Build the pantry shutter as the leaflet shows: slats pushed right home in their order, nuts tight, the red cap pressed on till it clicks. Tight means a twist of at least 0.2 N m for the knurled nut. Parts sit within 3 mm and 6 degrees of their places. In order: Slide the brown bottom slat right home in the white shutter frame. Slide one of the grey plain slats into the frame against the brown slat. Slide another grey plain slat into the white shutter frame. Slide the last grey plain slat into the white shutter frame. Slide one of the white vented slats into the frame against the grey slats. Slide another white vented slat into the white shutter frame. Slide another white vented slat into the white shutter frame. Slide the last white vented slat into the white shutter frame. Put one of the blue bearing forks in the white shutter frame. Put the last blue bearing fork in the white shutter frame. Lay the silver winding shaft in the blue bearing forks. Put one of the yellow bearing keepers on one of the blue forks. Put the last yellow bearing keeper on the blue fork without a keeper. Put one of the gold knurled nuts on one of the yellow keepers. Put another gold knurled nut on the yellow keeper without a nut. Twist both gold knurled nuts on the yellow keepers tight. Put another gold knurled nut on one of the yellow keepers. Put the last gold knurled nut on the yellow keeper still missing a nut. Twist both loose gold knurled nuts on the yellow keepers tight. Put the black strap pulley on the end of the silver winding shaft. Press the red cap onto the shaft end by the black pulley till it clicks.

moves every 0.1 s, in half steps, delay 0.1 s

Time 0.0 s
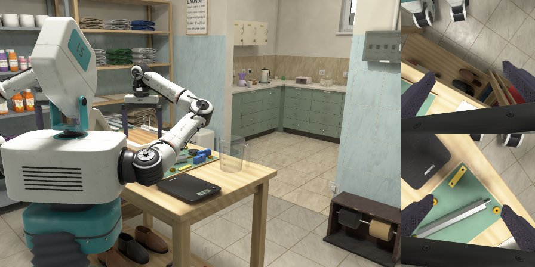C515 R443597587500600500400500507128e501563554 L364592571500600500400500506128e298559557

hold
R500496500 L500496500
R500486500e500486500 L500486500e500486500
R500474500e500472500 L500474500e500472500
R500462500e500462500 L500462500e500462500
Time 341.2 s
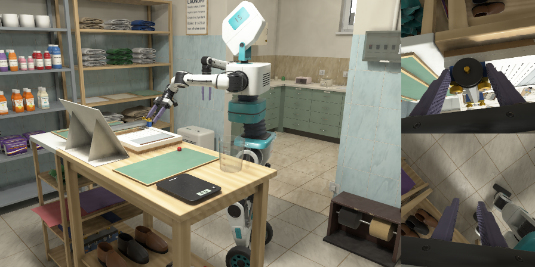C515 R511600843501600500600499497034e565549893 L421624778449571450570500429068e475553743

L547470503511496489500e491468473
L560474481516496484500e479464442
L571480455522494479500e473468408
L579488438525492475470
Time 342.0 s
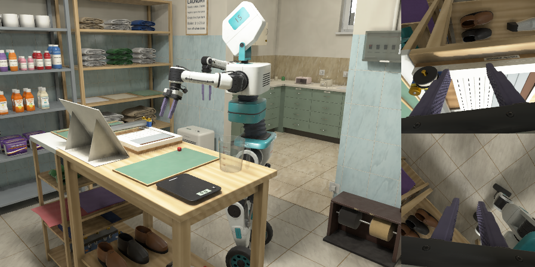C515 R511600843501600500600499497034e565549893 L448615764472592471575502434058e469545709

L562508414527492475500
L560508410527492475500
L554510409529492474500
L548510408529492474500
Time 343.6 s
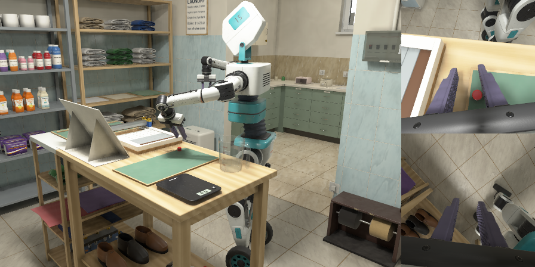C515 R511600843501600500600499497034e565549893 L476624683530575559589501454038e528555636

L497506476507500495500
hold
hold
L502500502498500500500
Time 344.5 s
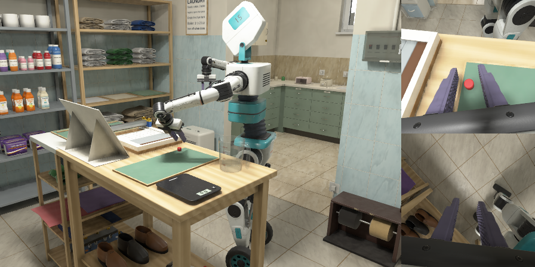C515 R511600843501600500600499497034e565549893 L476625679532571563589501455038e526555637

L494524499
L494538499
L498548500
L500544500
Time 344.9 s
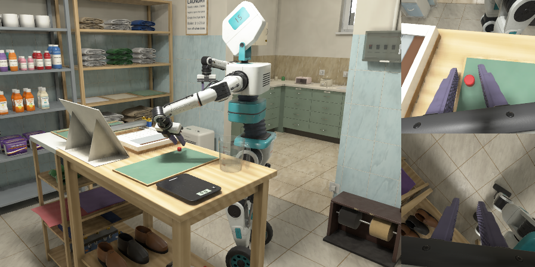C515 R511600843501600500600499497034e565549893 L475631679532571563589500454038e523555637

L500532500
L500516500
L500506500
hold
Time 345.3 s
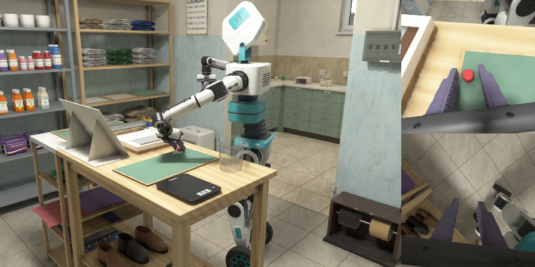C515 R511600843501600500600499497034e565549893 L475637679532571563589501455038e520555638

L500500500500500498475
hold
hold
hold
hold
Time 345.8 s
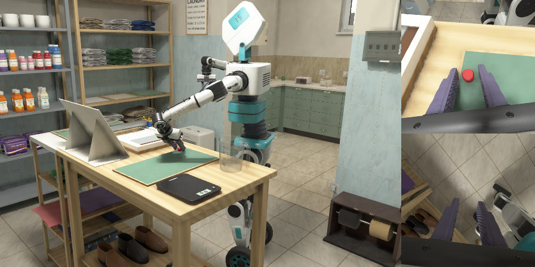C515 R511600843501600500600499497034e565549893 L475637679532571563589500454030e520555639

hold
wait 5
L500498500
hold
hold
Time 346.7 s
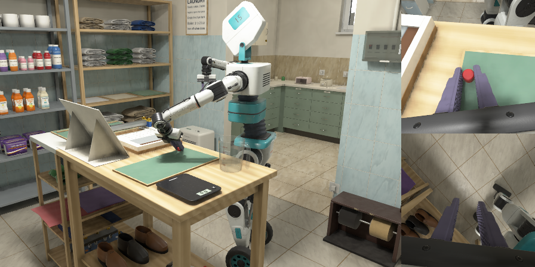C515 R511600843501600500600499497034e565549893 L475637679532571563589500455021e520555639

hold
L500486500
L498470504496502502500
L500460516491504507500
L502458532483504510500e535500490
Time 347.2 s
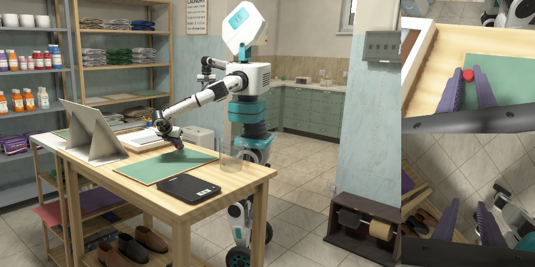C515 R511600843501600500600499497034e565549893 L475634679532572562589500454021e522555638

L499462557477504513500e527504493
L497468579472506515500
L493476591470508518500
L491482598470508518500
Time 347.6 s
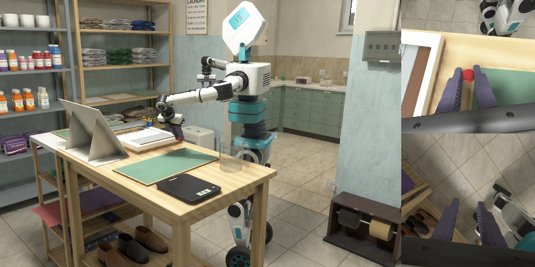C515 R511600843501600500600499497034e565549893 L474626691526584547587500451021e527555636

L488486600470506520500
L483488599470506522500
L479490597470508522500
L475492598470506520500
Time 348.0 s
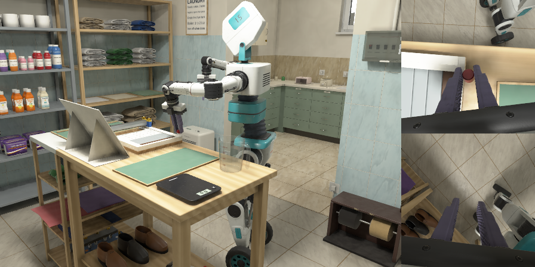C515 R511600843501600500600499497034e565549893 L472622712515596524584501446021e513554641

L471494598470506522490e378486593
L467494596471508524500
L461494595471508524500
L457496596471506524500
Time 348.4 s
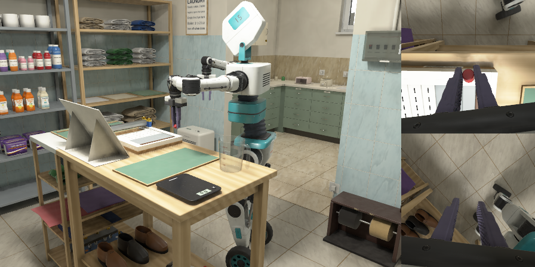C515 R511600843501600500600499497034e565549893 L465621733500600500580500440021e487551661

L453494594473506525500
L448494591473508525500
L442494589473508525500e467482651
L438494588473508525500
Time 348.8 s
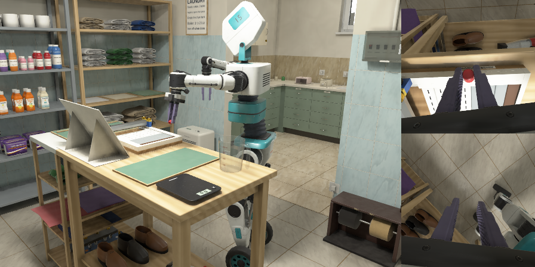C515 R511600843501600500600499497034e565549893 L453620756480595476577500436021e469547702

L431494585473510525500
L429496579473510525500
L430494573475508527500
L435494566479508525500e531506611
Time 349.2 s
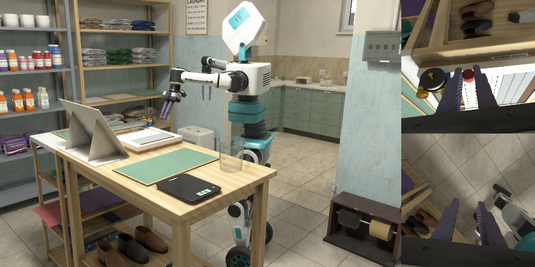C515 R511600843501600500600499497034e565549893 L438618774461582458573500432021e471548732

Re502498502 L446496551482508518500
L460496537487506514500
L478500519495504509500
hold
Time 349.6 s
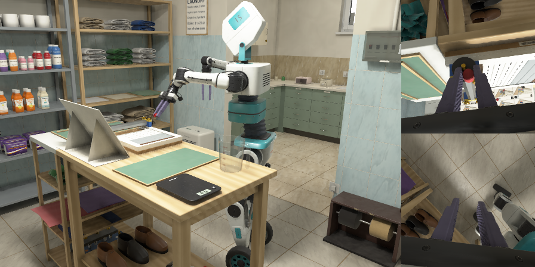C515 R511600843501600500600499497034e565548893 L429617784451572451571500430021e477549746

hold
hold
hold
hold
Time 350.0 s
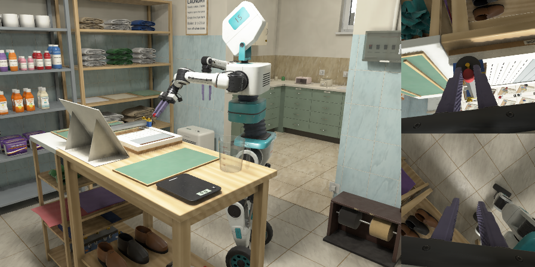C515 R511600843501600500600499497034e565549893 L428617784449571451570501429021e477550747

L496518498498500498500
L494534497
L494542497
L496536498
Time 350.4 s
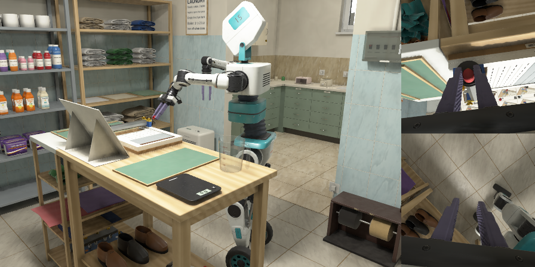C515 R511600843501600500600499497034e565549893 L427622784450570450570500429021e477552748

L495522495
L491506493
L489500489
L489500489
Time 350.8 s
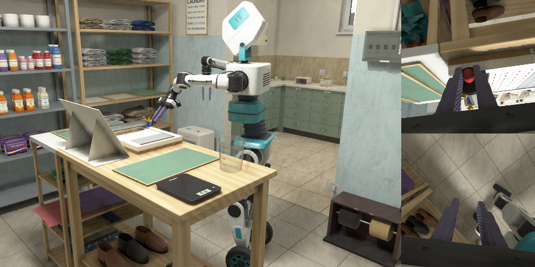C515 R511600843501600500600499497034e565549893 L425626783449570450570500429021e477555747

L493500493
hold
hold
L496498496
L491498491
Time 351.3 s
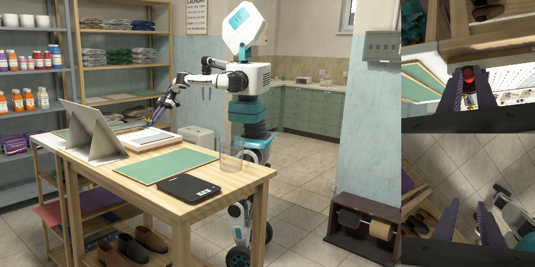C515 R511600843501600500600499497034e565549893 L424626781449571450570500429021e476555746

L489498491
L491500493498500500500
L493500493
L493498491
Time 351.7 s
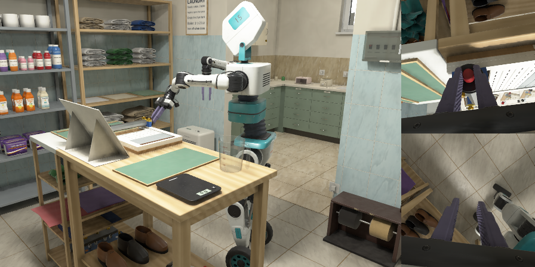C515 R511600843501600500600499497034e565549893 L423626780450571451570500429021e476555745

L491498489
hold
hold
L498500498
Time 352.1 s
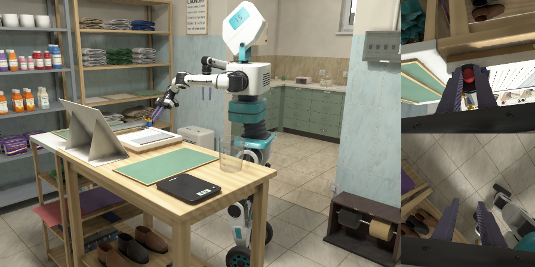C515 R512600843501600500600499497034e565549893 L423626780450571451570499428021e476555744

L504500504
L507500505
L507498507
hold
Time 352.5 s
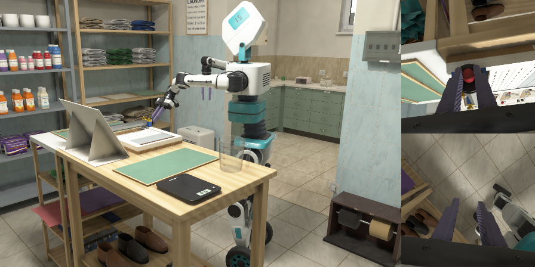C515 R511600843501600500600499497034e565549893 L423626780450570450570500429021e476555745

hold
L502498502500500500500
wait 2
L500498500
L498498498
hold
L500500498500500500515
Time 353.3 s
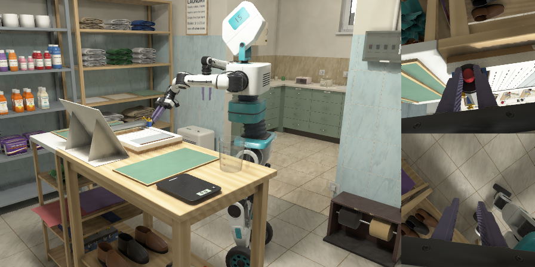C515 R511600843501600500600499497034e565549893 L423626781450571450570500429021e476555745

L500500498500500500513
hold
hold
hold
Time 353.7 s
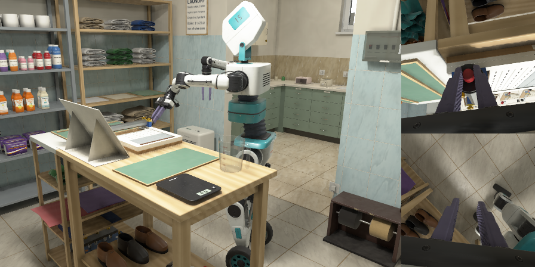C515 R511600843501600500600499497034e565549893 L423626780450571450570500429028e476555745

hold
L500498500
L507492505
L514480514500500500526
L523466523
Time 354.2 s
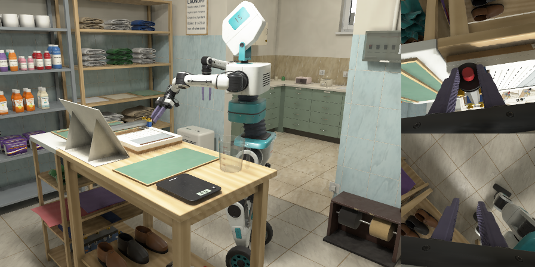C515 R511600843501600500600499497034e565549893 L424625781450571450570500429034e476555745

L530452529
L532434532e512462521
L532422531e514454520
L525420523e514452516
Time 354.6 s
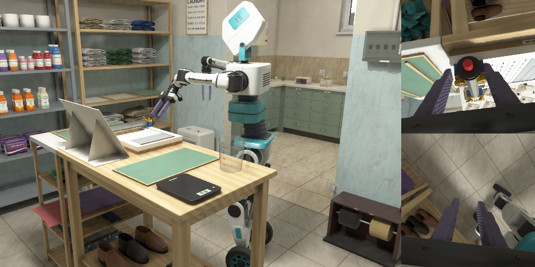C515 R511600843501600500600499497034e565549893 L429615787450571450570500429060e478549749

L516430516e516450512
L509448509e513458511
L505464505e511470507
L502480502e506482503
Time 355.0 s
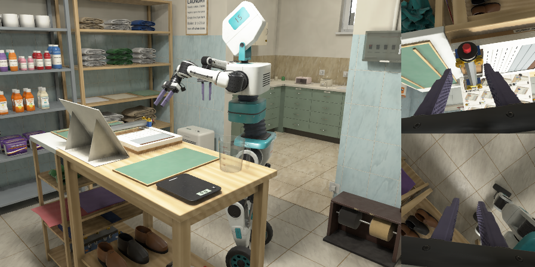C515 R511600843501600500600499497034e565549893 L434600791450571450570500429060e481539751

hold
hold
hold
hold
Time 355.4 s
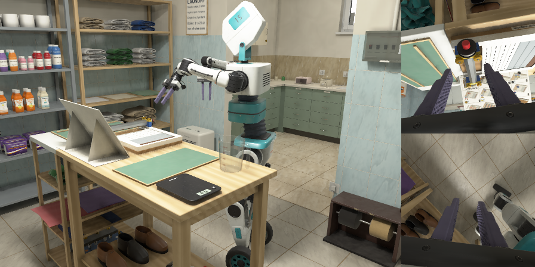C515 R511600843501600500600499497034e565549893 L434597791450571450570500429060e482537752

hold
hold
hold
hold
